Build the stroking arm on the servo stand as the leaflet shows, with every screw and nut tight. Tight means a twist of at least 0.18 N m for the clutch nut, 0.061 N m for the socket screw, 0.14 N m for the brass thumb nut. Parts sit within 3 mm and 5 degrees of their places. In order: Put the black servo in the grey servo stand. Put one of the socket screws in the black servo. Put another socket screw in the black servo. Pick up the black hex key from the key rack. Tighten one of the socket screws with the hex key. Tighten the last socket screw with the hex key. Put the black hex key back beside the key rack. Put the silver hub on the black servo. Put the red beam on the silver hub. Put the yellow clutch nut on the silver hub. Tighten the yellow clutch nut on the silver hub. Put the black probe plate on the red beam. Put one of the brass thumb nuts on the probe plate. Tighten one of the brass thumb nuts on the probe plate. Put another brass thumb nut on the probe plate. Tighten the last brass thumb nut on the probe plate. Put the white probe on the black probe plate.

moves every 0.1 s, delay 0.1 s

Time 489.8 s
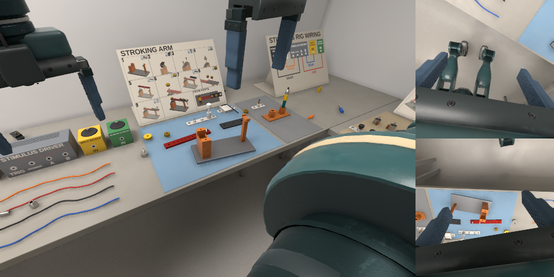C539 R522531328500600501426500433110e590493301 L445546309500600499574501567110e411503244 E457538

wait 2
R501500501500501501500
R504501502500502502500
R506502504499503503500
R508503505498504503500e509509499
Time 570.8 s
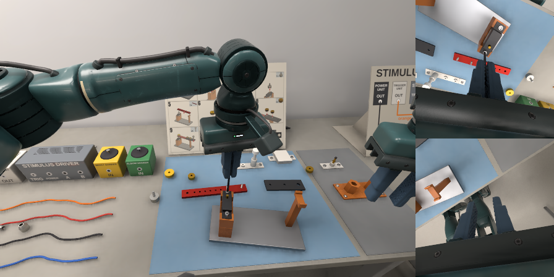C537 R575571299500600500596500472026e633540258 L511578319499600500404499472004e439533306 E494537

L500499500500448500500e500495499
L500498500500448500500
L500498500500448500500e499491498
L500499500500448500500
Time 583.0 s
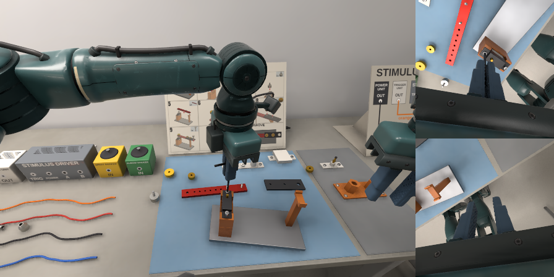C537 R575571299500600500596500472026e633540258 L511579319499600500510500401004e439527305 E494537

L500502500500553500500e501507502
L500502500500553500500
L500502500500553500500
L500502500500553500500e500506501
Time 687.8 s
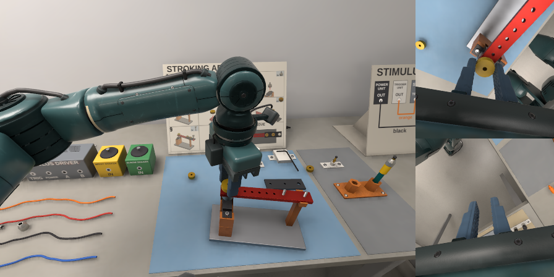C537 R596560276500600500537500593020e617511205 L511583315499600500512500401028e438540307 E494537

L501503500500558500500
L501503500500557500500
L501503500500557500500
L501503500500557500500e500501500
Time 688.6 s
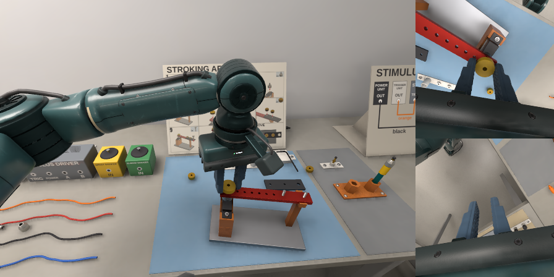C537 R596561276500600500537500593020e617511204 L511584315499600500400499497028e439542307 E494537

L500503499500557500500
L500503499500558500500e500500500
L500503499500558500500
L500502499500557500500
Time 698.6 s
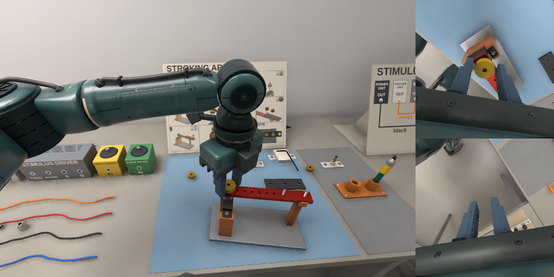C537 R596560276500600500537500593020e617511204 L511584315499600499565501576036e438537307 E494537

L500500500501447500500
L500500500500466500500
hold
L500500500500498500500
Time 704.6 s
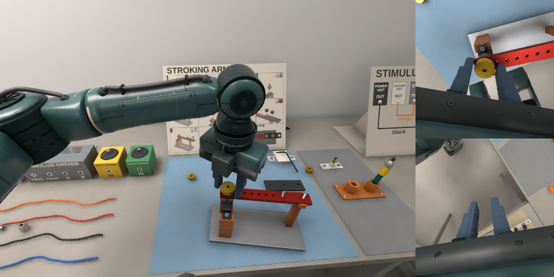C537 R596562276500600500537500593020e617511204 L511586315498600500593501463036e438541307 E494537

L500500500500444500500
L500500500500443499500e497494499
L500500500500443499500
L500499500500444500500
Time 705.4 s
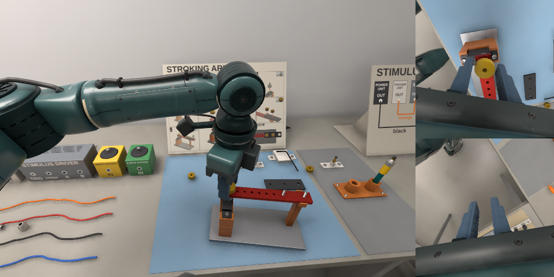C537 R596561276500600500537500593020e617511204 L511585315499600500530501595036e438537307 E494537

L500500500500487500500
hold
hold
L500500500500524500464e500498500
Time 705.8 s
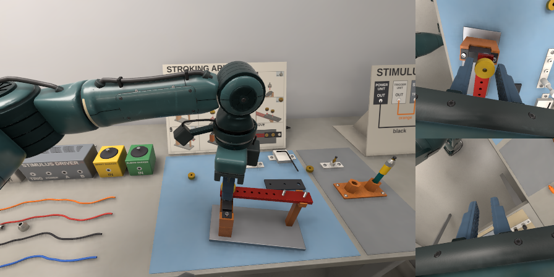C537 R596561276500600500537500593020e617511204 L511585315499600500519500598036e438537307 E494537

L500500500500547500500
L500500500500556500500
L500501500500556500500
L500501500500557500500
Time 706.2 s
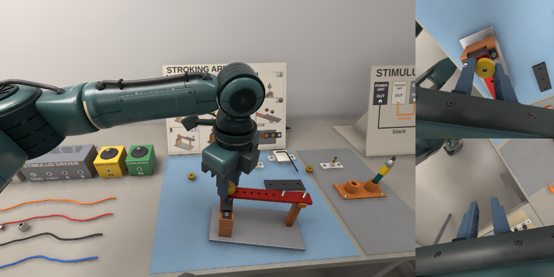C537 R596561276500600500537500593020e617511204 L511585315499600500580501559028e438539307 E494537

L500501500500557500500
L500501500500557500500e500501500
L500501500500557500500
L500501500500557500500
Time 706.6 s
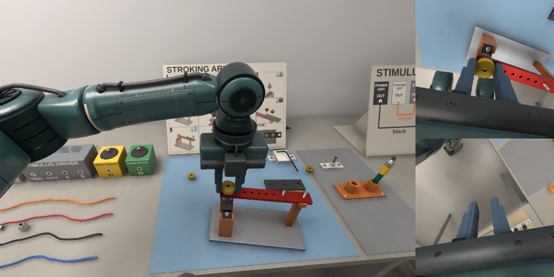C537 R596561276500600500537500593020e617511204 L511585315499600500598501480028e438539307 E494537

L500501500500556500500
L500501500500556500500
L500501501500557501500e500500500
L500501500500557501500
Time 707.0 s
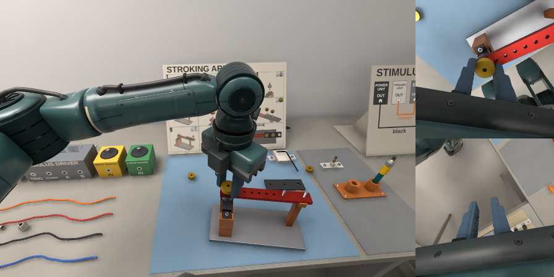C537 R596561276500600500537500593020e617511204 L511585315499600500551500414028e438541307 E494537

L500501500500557500500
L500501500500557500500
L500501500500557500500
L500501500500557500500
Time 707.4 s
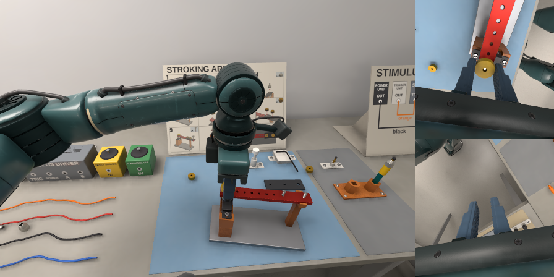C537 R596561276500600500537500593020e617511204 L511585315499600500471500404028e438542307 E494537

L501501500500557500500e501499500
L501501500500557500500
L501501500500557500500
L500501500500557500500
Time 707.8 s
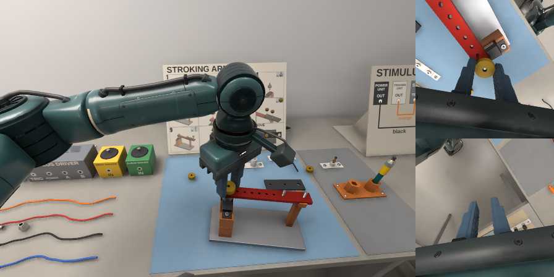C537 R596561276500600500537500593020e617511204 L511585315499600500410499457028e438542307 E494537

L500501500500557500500
L500501500500556500500
L500501500500556500500e500499500
L500501500500557500500
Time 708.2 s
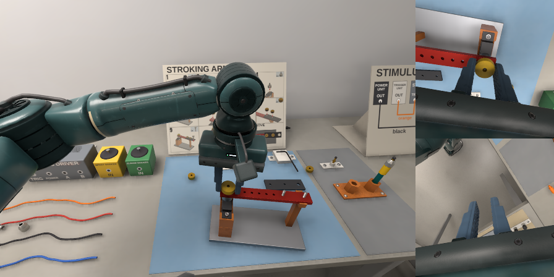C537 R596561276500600500537500593020e617511204 L511585315499600500407499537028e438543307 E494537

L500501500500557500500
L500501500500557500500
L500501500500553500500
L500500500500534500500
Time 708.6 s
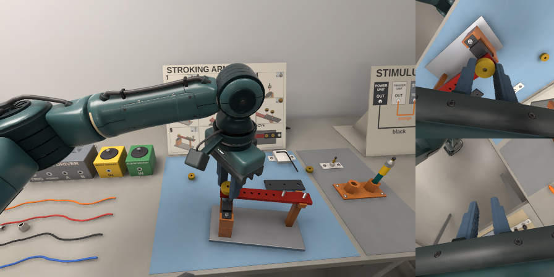C537 R596561276500600500537500593020e617511204 L511585315499600500463500593028e439544307 E494537

L500500500500513500500
hold
hold
L500500500500477500510
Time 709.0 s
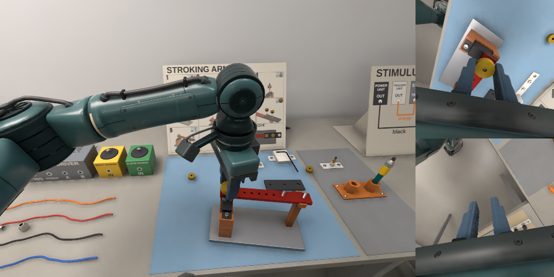C537 R596561276500600500537500593020e617511204 L511585315499600500474500597028e439544307 E494537

L500500500500454500507e501497500
L500500500500444500500
L500500500500443500500
L500500500500443500500e501497500
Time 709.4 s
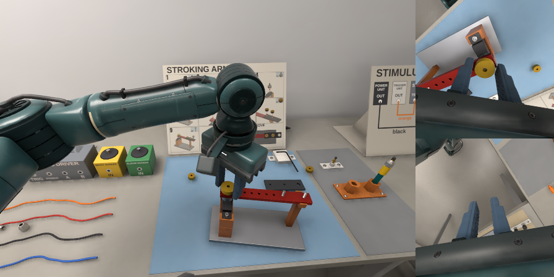C537 R596561276500600500537500593020e617511204 L511585315499600500416499554035e438544307 E494537

L500500500500443500500
L500500500500443500500
L500500500500443500500
L500500500500444500500
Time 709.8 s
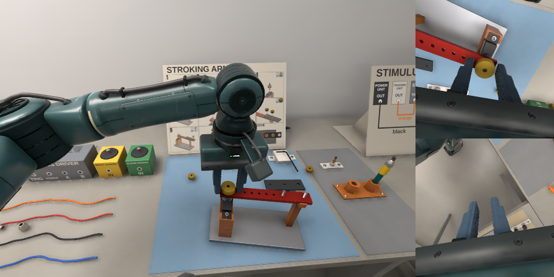C537 R596561276500600500537500593020e617511204 L511585315499600500401499484035e438543307 E494537

L500500500500444500500e501497500
L500500500500443500500
L500500501500443500500
L500500500500443500500e501497500
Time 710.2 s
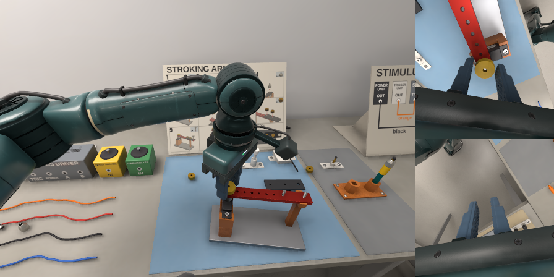C537 R596561276500600500537500593020e617511204 L511585315499600500454500411035e438542307 E494537

L500500500500443500500
L500500500500444500500
L500500500500444500500e500498500
L500500500500443500500
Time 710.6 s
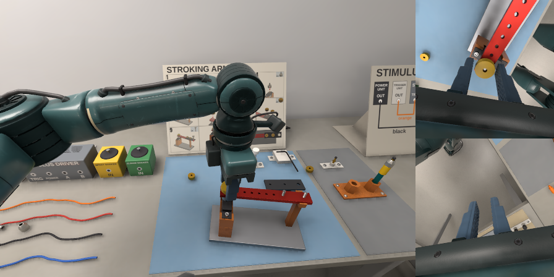C537 R596561276500600500537500593020e617511204 L511585315499600500535500406035e438542307 E494537

L500500500500443500500
L500501500500443500500e500497500
L500500500500444500500
L499500500500443500500
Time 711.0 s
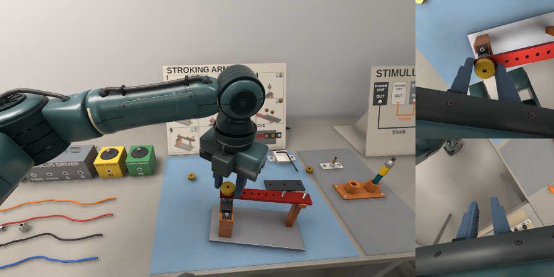C537 R596562276500600500537500593020e617511204 L511586315498600500593501462035e438541307 E494537

L499500500500443500500e497495499
L500500500500443500500
L501500500500444500500
L500499499500444500500
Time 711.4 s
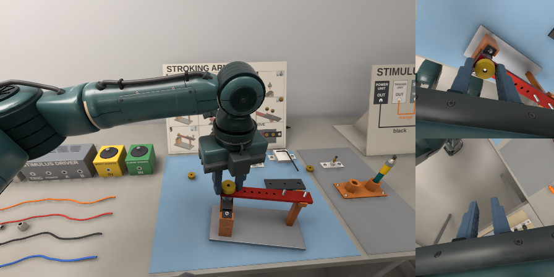C537 R596560276500600500537500593020e617511204 L511585315498600500590502543035e438538307 E494537

L500500499500443500500
L500500500501443500500
L500500500501447500500
L500500500500466500500e500496500
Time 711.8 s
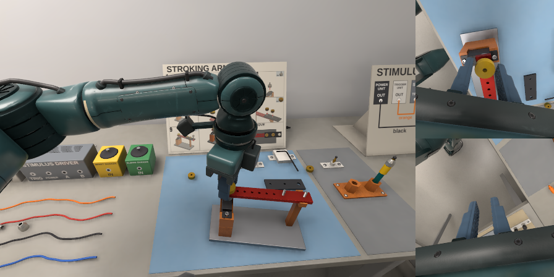C537 R596561276500600500537500593020e617511204 L511585315498600500530500595035e438538307 E494537

hold
hold
hold
L500500500500523499465
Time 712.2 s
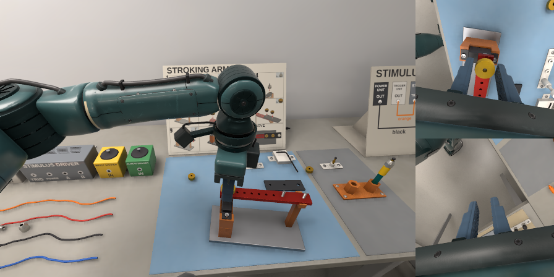C537 R596562276500600500537500593020e617511204 L511586315498600500520501598035e438538307 E494537

L500500500500546499500
L500500500500556500500
L500500500500556500500
L500500500500557500500e501500500
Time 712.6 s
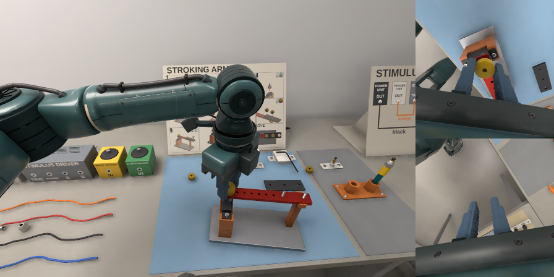C537 R596562276500600500537500593020e617511204 L511586315499600500580501560028e438540307 E494537

L500500500500557500500
L500500500500557500500
L500500500500556500500
L500500500500556500500
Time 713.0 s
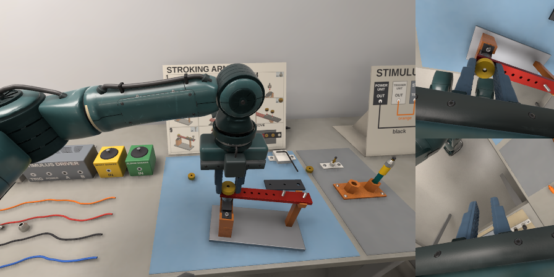C537 R596561276500600500537500593020e617511204 L511586315499600500598501481028e438540307 E494537

L500500500500557500500
L500500500500557500500e500501500
L500500500500556500500
L500500500500556500500
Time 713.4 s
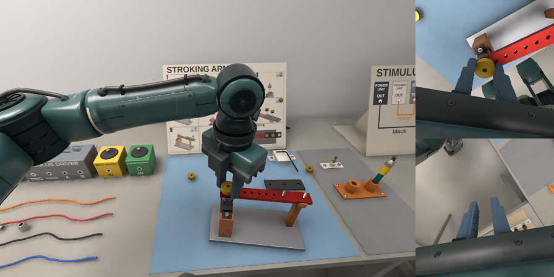C537 R596561276500600500537500593020e617511204 L511585315499600500552501415028e438541307 E494537

L500500500500557500500
L500500500500557500500e500499500
L500500500500557500500
L500500500500556500500
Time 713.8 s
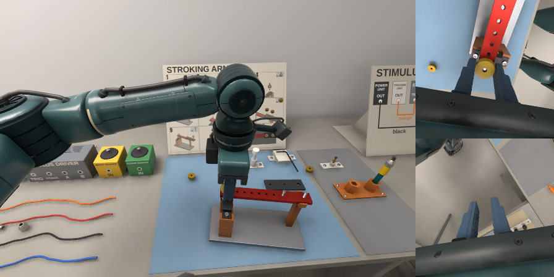C537 R596561276500600500537500593020e617511204 L511586315499600500472500404028e438542307 E494537

L500500500500556500500
L500500500500557500500
L501500500500554500500
L501500500500535500500
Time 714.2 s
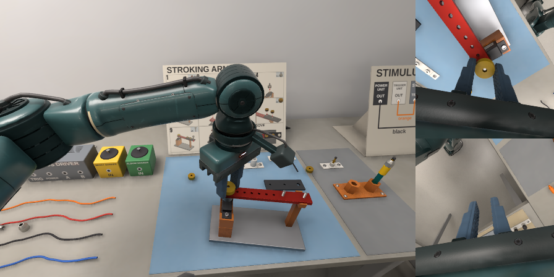C537 R596561276500600500537500593020e617511204 L511586315499600500416499445028e438543307 E494537

hold
hold
L500500500500502500500
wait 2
L501500500500501500512
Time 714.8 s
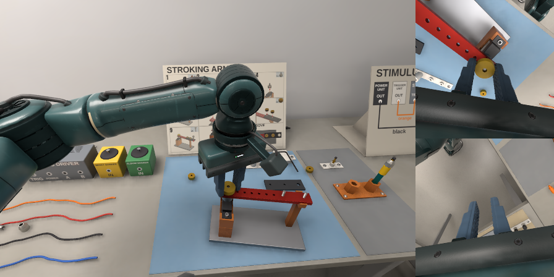C537 R596561276500600500537500593020e617511204 L511586315499600500407499463028e438544307 E494537

hold
L500500500
hold
hold
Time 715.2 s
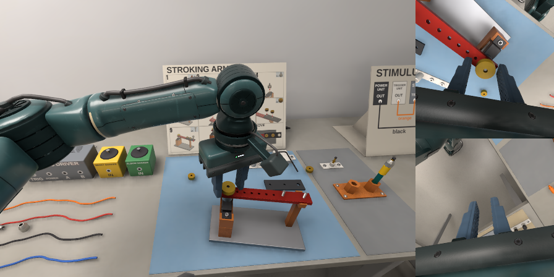C537 R596561276500600500537500593020e617511204 L511586315499600500407499464040e438544307 E494537

hold
R489505516500497500538 L495481500500493500500e494478498
R478510532500495500500e518493548 L487463499500485500500e488463496
R472514541500494500500e520493563 L472462498500477500500e474469493
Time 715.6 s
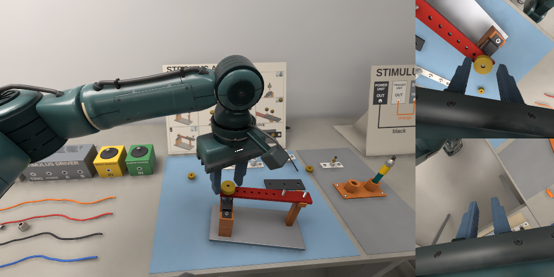C537 R592563283500600500534500594030e621510214 L508577315499600500411499454040e436535306 E494537

R472514542500494500500 L458473496499473500500e462477490
R473514538500495500500e516513564 L454484495499473500500e456479487
R477513533501496501500e510513555 L458491495499476500500e459486484
R480512531501496501500e499499545 L460495495499478500500e461494485
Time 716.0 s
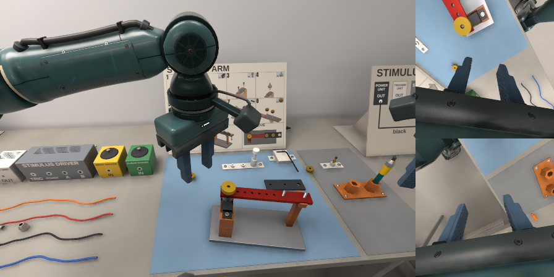C537 R581569299500600499526500596058e628512240 L491569313500600500434500425040e419527301 E494537

R479513533501496500500e487482542 L456497495500477500500
R477515535501495500500 L453498495500475500500
R475518537500495500500 L450499495499473500500
R474520539500495500500 L447500495499471501500
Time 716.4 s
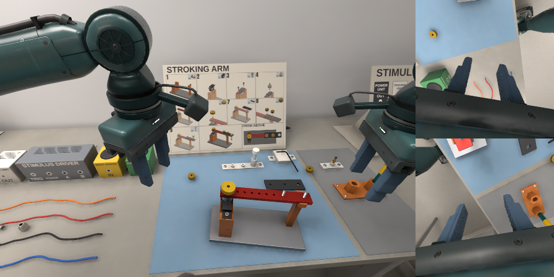C537 R572575313501600499520501598058e620503259 L472568311500600500466500406040e400528292 E494537

R473524541501494501500 L444502495500470501500
R473526540501493501500 L444503495500470500500e458505460
R475530538501493500500e472505547 L444503494500470500500
R476533536501494500500e477516545 L444502494499470500500
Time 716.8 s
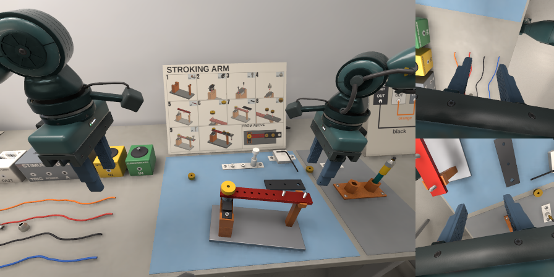C537 R561586330501600499511501599058e607501280 L448570308501600500510500401040e382530275 E494537

R479538532501494501500e479520540 L444503494499470500500
R483542526501494501500e478520535 L445503495500470501500
R489543517501494500500e482519528 L447502495500470501500
R494539509501495500500 L451501495500471500500
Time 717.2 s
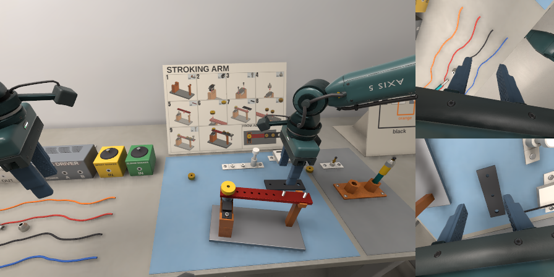C537 R554601340500600499503501600058e600508293 L427571306500600500547500412040e373534261 E494537

R498526504 L467501496500480500500
hold
L499500500500499501500
hold
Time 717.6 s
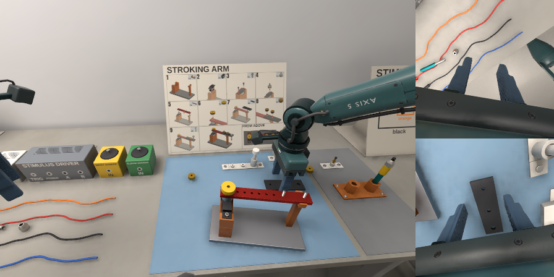C537 R553610342500600500500500600058e597513299 L416571305501600500567500426040e369537250 E494537

R500501500
R500507501
R501515502
R501513502
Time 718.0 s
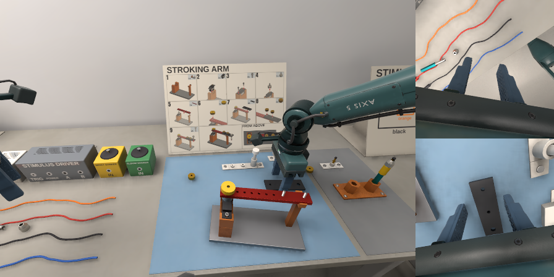C537 R553613342500600500500500600058e596514300 L416571305500600500567500425040e369537251 E494537

R500506501
hold
hold
R500500500500500500460
R500500500500500500460
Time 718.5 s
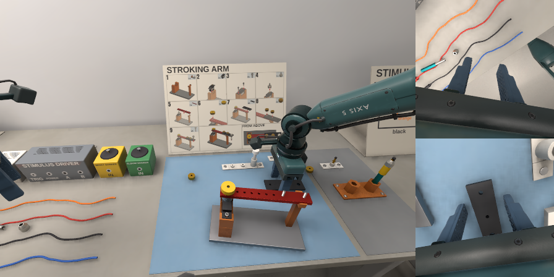C537 R553615343500600500500500600058e596515300 L416571305500600500566500425040e369537251 E494537

R500500500500500500460
R500500500500500500460
R500500500500500500461
hold
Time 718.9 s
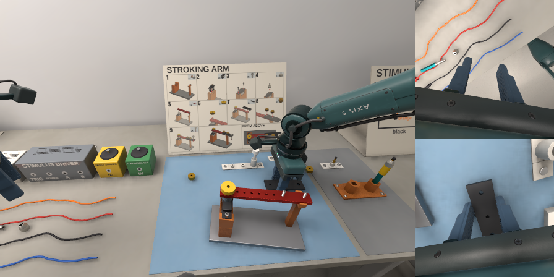C537 R553615343500600500500500600036e596515300 L416571305500600500566500425040e369537251 E494537

hold
hold
R500482500
R500463499500501500500
R499452497500502500500e513485482
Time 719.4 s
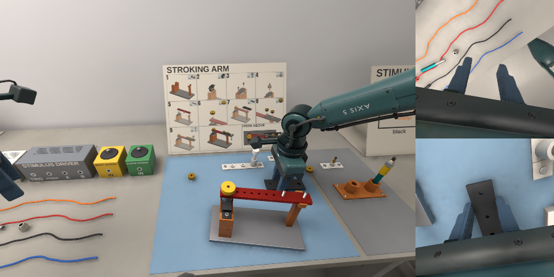C537 R553610343500600500500500600035e597511297 L416571305500600500566500425040e369537250 E494537

R499452495500502500500e515490482
R498452492500502500500e512488482
R497453488500502500500e507484482
R495456481499502499500e506483481 L499500500
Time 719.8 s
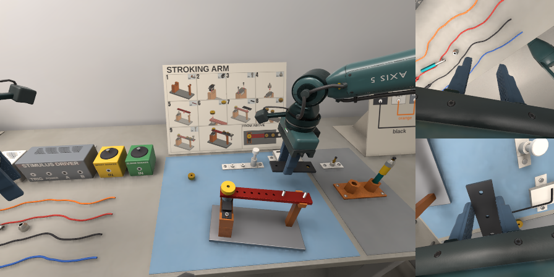C537 R552589340500600501503499600035e602505289 L416571305500600500566500425040e369537251 E494537

R494460475499502499500
R492467467500503500500
R491476461
R490491456499502500500
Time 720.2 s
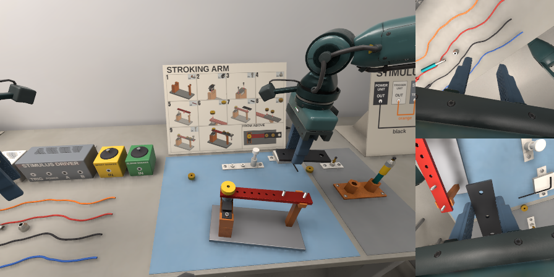C537 R549573328500600501507499600035e606499280 L416571305500600500566500425040e369537251 E494537

R490504456499503500500
R493517467
R496524481499501500500
R498518492
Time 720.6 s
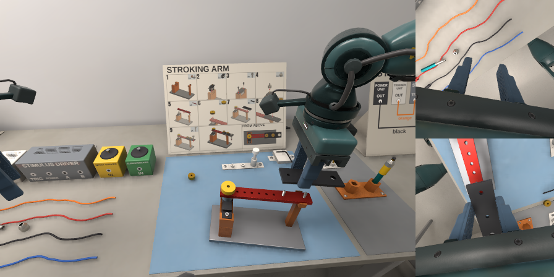C537 R546576312500600500510500599035e607498277 L416571305500600500566500425040e369537251 E494537

hold
hold
hold
R500502502
